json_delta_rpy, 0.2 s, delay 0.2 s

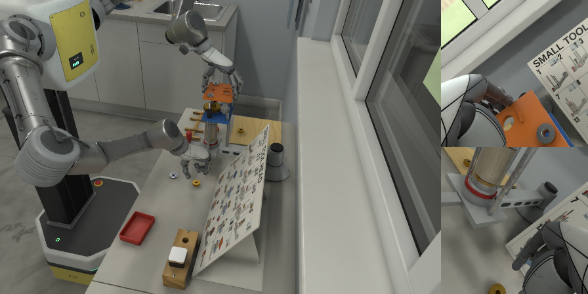R 581 -154 58, 0 0 -100, 86 50 0, 28, tips 14 20 134, 16 82 135, 7 47 80, -11 44 71. L 621 -9 308, 0 0 -100, -100 0 0, 91, tips 10 2 134, 25 -106 136, 6 -105 135, -11 -106 131. Base. Camera 779 -954 816, -12 78 -61, 98 19 5

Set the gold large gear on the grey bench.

{"left": {"position": {"x": -0.6, "y": -0.1, "z": 1.5}, "grip": 0.73}}
